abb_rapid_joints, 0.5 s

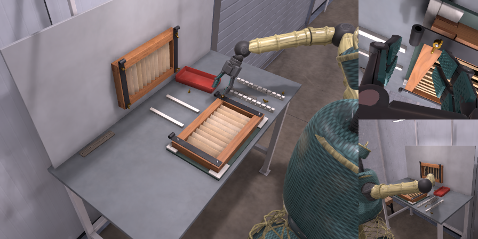R joints 109 52 67 106 -60 -53 -60, 741 -138 102, 6 54 -84, -97 -17 -18, 60. Torso joints 597. Base. Camera -108 895 1127, 55 -48 -69, -66 -75 0
MoveAbsJ [108.5,51.9,67.4,106.4,-59.8,-52.7,-60.5], vmax, fine, tool0;
g_MoveTo 60.1;
Set_torso [596.9];
Set_base [0.0,0.0,0.0];

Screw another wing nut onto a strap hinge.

MoveAbsJ [112.6,58.0,66.2,110.4,-63.4,-60.5,-61.5], vmax, fine, tool0;
g_MoveTo 32.1;
Set_torso [598.3];
Set_base [0.1,0.0,0.0];
